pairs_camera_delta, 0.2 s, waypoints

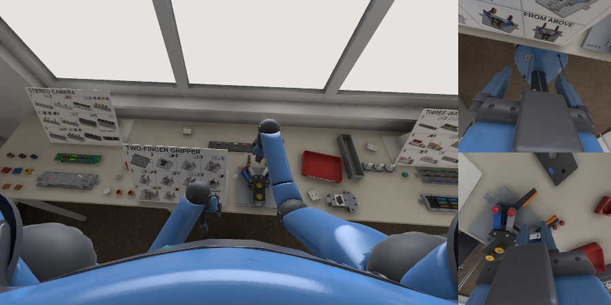R 149 25 902, 0 51 86, 57 -70 42, 26. L -92 239 760, 0 51 86, 100 6 -4, 94. Base. Camera 886, 0 -51 -86

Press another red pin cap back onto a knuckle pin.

R: position x=+30 y=-12 z=+5 rotation rx=+0.0 ry=+10.9 rz=+18.3 | L: position x=+0 y=+0 z=+0 | base forward=+0 left=+0 turn_left=+0.0
